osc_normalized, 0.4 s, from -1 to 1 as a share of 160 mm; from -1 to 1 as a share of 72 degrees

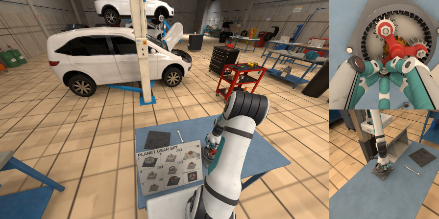R 439 -311 98, 0 0 -100, 37 93 0, 18, tips 0 -17 146, 16 -5 146, 10 14 146, -10 14 147, -16 -5 146. Base. Camera 26 165 883, 76 -18 -63, -23 -97 0

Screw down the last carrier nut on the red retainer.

[-0.002, 0.003, -0.039, 0.000, 0.000, 0.619, 0.86, 0.000, 0.024, 0.000, -0.016, 0.006, 0.004, -0.012, -0.016, 0.000, 0.014, -0.023, 0.004, 0.022, 0.005, 0.001, 0.000, 0.000, 0.000]
